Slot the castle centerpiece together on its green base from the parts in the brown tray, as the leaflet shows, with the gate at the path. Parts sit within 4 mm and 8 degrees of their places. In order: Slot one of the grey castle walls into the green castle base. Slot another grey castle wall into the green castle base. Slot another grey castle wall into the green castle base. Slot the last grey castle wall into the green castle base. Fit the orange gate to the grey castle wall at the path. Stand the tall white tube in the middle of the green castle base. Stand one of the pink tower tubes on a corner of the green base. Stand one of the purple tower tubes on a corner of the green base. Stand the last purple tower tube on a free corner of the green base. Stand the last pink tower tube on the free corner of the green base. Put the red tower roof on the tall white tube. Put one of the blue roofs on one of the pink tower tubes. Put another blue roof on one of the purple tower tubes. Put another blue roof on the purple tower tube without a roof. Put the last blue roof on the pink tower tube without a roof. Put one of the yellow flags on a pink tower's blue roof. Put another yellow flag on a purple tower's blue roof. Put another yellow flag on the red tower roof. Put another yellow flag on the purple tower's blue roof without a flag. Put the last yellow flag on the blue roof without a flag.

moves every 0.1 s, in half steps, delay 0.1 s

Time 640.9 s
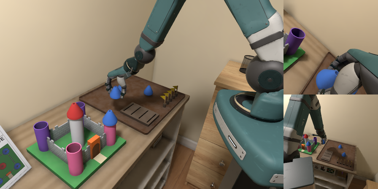C530 R479603424498600500414498551047t515514624i521576626m504575625e545474390

R403452401496476503500
R403452401496476503500
R403452401498476504500
R403454401498478504500
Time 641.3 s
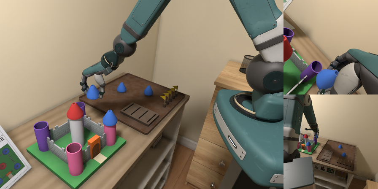C530 R459593405497600499407497536047t515514624i521576626m504575625e542473380

R405458402496480503500
R409476404497482501500
R413500408497482501500
R422532417498486504500
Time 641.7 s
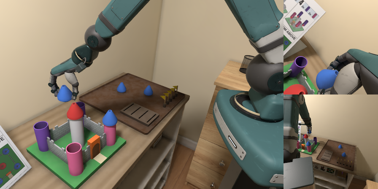C530 R440588386497600497403498522047t515514624i521576626m504575625e535477373

R433552430498488504500
R448558445499492502500
R463552460499494502500
R480532478
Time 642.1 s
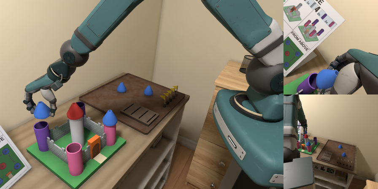C530 R429599375496600496401497516047t515514624i521576626m504575625e524487370

R493512492
hold
hold
R501510498497502501500
